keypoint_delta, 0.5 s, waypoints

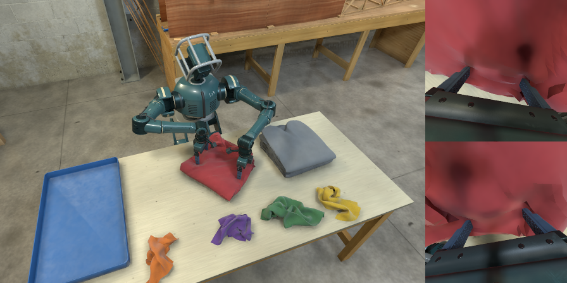R -59 1092 1001, 0 100 1, -39 1 -92, 110. L 167 1098 901, 0 100 0, 39 0 92, 109. Base. Camera 1938, 0 70 71, 100 0 0

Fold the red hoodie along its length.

R494503477475501511519500488 L507504521480499513523501489
